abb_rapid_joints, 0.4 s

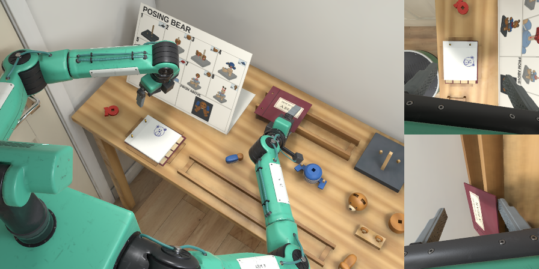R joints 33 32 -47 77 -15 -42 -19, 788 -321 73, 89 -17 -42, -42 9 -91, 85. L joints 78 16 -84 82 68 -105 -50, 641 74 230, 6 29 -95, 92 -39 -6, 110. Torso joints 765. Base. Camera -145 -461 1522, 46 23 -86, 38 -92 -4
T_ROB_R: MoveAbsJ [33.0,31.8,-46.6,76.5,-14.8,-42.0,-18.7], vmax, fine, tool0;
T_ROB_R: g_MoveTo 85.5;
T_ROB_L: MoveAbsJ [78.3,16.1,-84.0,82.3,67.9,-105.1,-49.6], vmax, fine, tool0;
T_ROB_L: g_MoveTo 110.0;
Set_torso [764.8];
Set_base [0.0,0.0,0.0];

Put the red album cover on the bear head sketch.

T_ROB_R: MoveAbsJ [33.5,31.5,-46.7,75.6,-14.7,-41.5,-18.8], vmax, fine, tool0;
Set_base [0.0,0.1,0.0];
